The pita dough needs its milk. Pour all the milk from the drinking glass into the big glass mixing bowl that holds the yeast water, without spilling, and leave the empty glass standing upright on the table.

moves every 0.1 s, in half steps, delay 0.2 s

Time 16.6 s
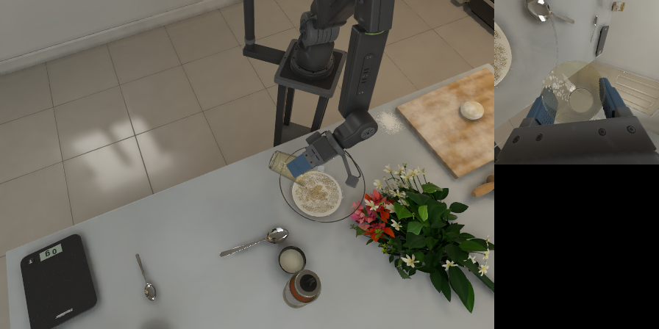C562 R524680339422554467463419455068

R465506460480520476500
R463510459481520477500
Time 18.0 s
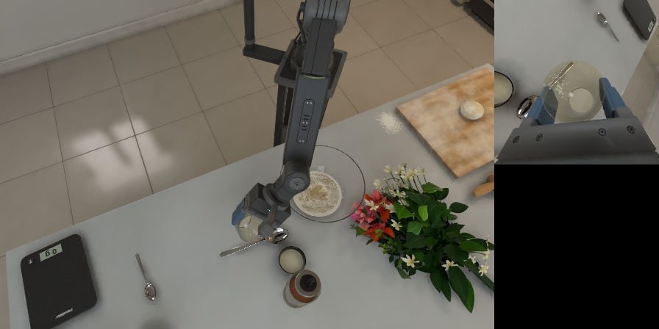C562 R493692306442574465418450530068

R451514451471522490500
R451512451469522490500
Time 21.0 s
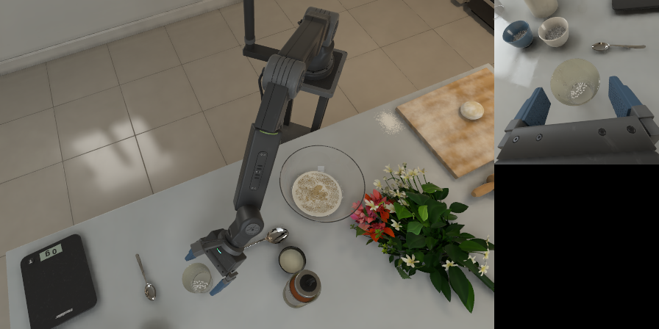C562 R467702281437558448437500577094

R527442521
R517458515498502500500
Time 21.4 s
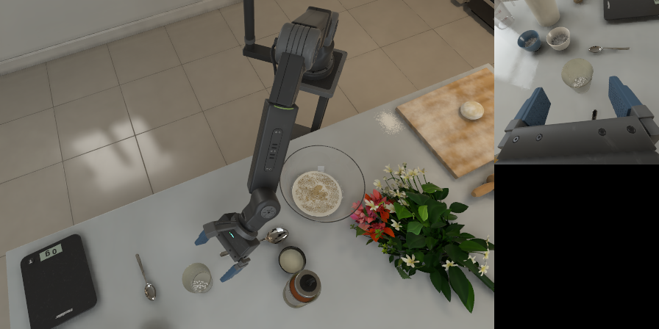C562 R474688287435557449439501579094

hold
hold
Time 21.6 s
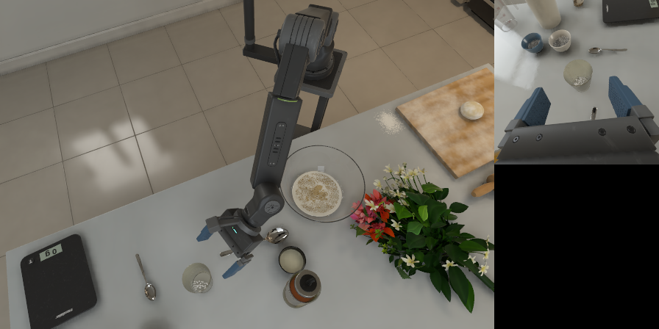C562 R476685288435556449439501579094

hold
R500500500
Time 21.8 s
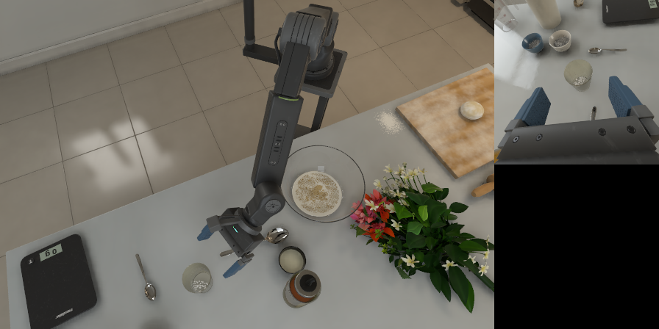C562 R476685288435556449439501579094

hold
hold
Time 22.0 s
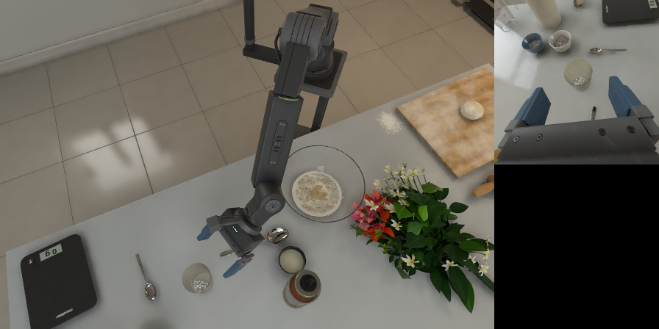C562 R476685288435556449439501579094

hold
hold
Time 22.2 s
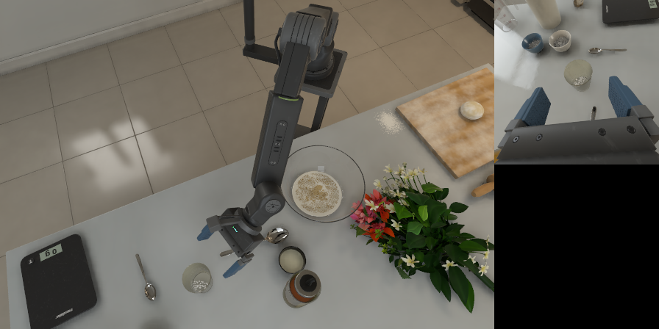C562 R476685288435556449439501579094

hold
hold
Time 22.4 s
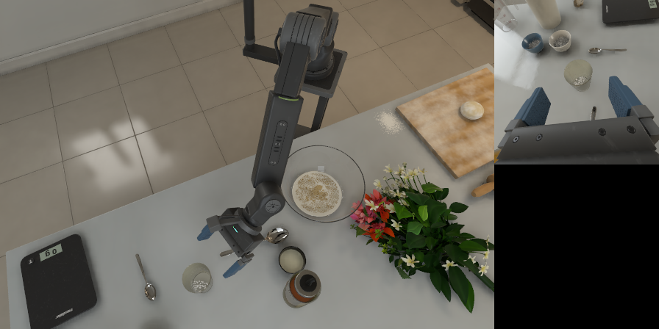C562 R476685288435556449439501579094

hold
hold
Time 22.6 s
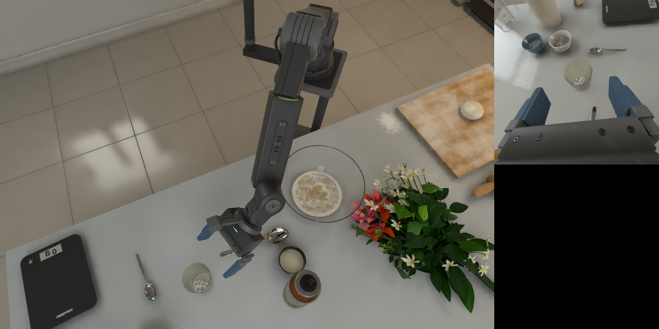C562 R476685288435556449439501579094

hold
hold
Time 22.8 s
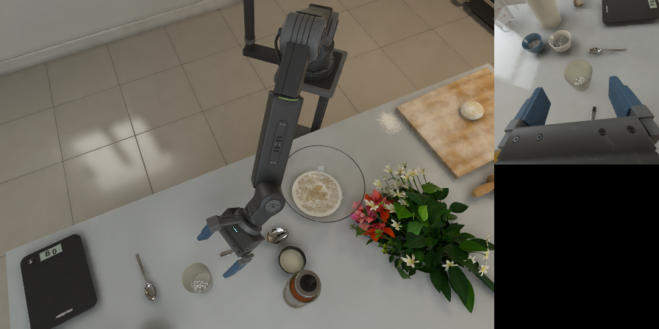C562 R476685288435556449439501579094

hold
hold
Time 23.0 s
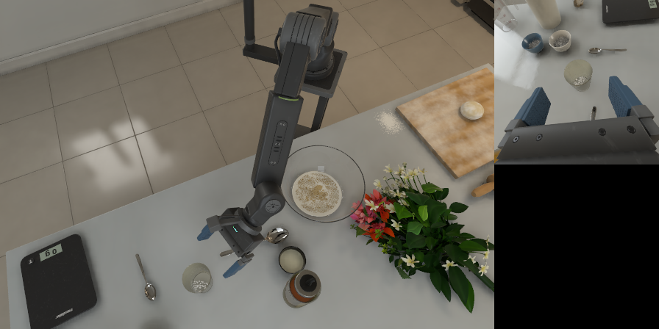C562 R476685288435556449439501579094

done
